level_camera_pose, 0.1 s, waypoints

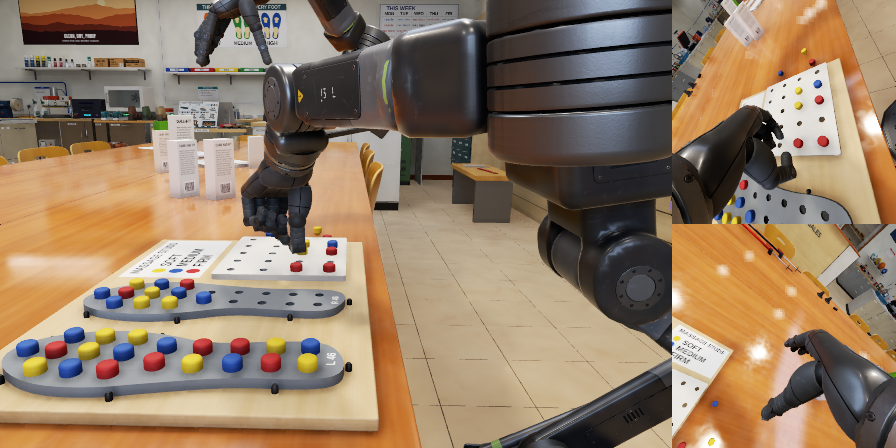R -180 -93 901, 0 100 0, -100 0 6, 96, tips 15 -12 123, 21 106 124, 4 106 125, -13 107 122, -28 104 102. L -63 180 621, -1 100 0, 41 0 -91, 11, tips 17 -28 106, 18 -65 107, 6 -43 74, -10 -40 66, -21 -39 60. Camera 230, 0 22 97, 100 -1 0
R455477475500600500400500506096t500500500i500500500m500500500r500500500l500500500 L484545405499600500541500409011t500500500i500500500m500500500r500500500l500500500

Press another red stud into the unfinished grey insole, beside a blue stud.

L486549408500600500544500410011t501500500m500500499r500500499
